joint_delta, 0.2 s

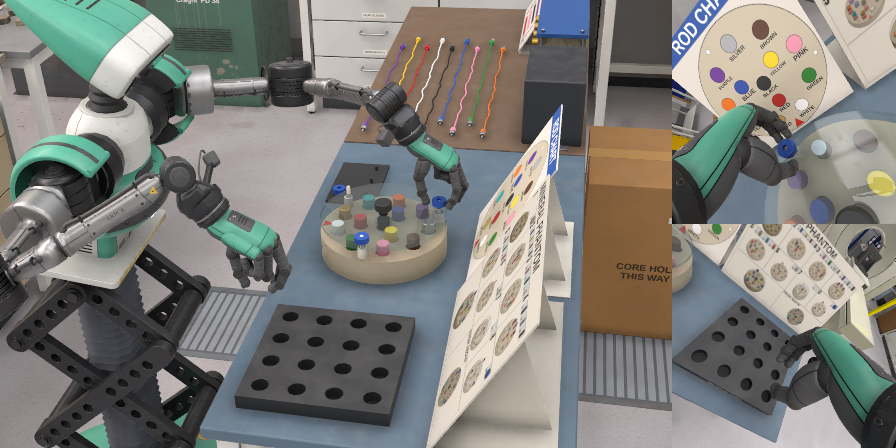R joints 103 92 -70 126 84 -80 33, 433 -342 181, 0 0 -100, 100 1 0, 31, tips 15 24 124, 23 70 125, 6 70 125, -10 40 66, -22 39 59. L joints 94 27 -75 75 58 -74 44, 669 95 96, -1 0 -100, -100 6 1, 32, tips 15 -23 124, 24 -71 125, 6 -70 125, -10 -40 59, -21 -40 54. Torso joints 232. Base. Camera 849 -1539 1039, -20 83 -52, 98 20 -5

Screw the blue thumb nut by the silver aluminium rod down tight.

R501500500499500500500499t500500500i500500500m500500500r500500500l500500500 L527412467436409343792493t500495500i500505500m500505500r500499506l501502505 B500500500
